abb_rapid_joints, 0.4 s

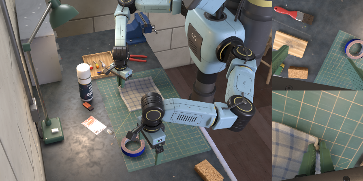R joints 87 35 -114 103 -98 65 39, 413 -153 18, -1 1 -100, 52 -85 -1, 10. L joints 97 61 -82 76 -91 104 -157, 487 462 269, 0 1 -100, 14 -99 -1, 110. Torso joints 280. Camera 769 1125 1223, -24 -69 -69, -95 31 1
T_ROB_R: MoveAbsJ [87.1,34.6,-114.0,103.2,-98.1,65.4,39.3], vmax, fine, tool0;
T_ROB_R: g_MoveTo 9.7;
T_ROB_L: MoveAbsJ [96.6,61.1,-81.7,75.9,-90.7,104.2,-156.7], vmax, fine, tool0;
T_ROB_L: g_MoveTo 110.0;
Set_torso [280.5];

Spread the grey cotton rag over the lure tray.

T_ROB_R: MoveAbsJ [87.7,35.7,-113.9,104.2,-98.0,65.9,40.4], vmax, fine, tool0;
T_ROB_R: g_MoveTo 0.3;
T_ROB_L: MoveAbsJ [96.6,61.1,-81.7,76.0,-90.7,104.3,-156.7], vmax, fine, tool0;
